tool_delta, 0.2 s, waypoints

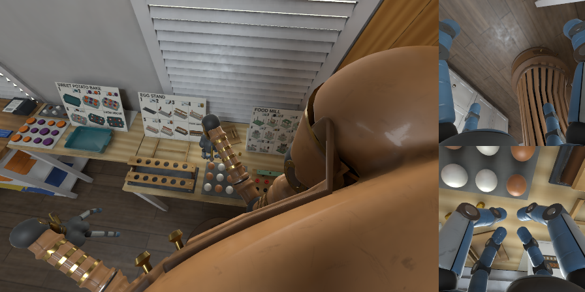R -38 875 462, -1 100 0, -72 -1 69, 32, tips 0 -25 179, 25 0 178, 0 26 179, -26 0 179. L -570 860 32, 0 100 0, -7 0 100, 195, tips 0 110 179, 110 0 179, 0 -110 179, -110 0 179. Base. Camera 991, 0 86 50, 100 0 0

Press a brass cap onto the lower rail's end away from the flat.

R460472520501500522499t500500500i500500500m500499500r501500500 L500500500500500500500 B500500500
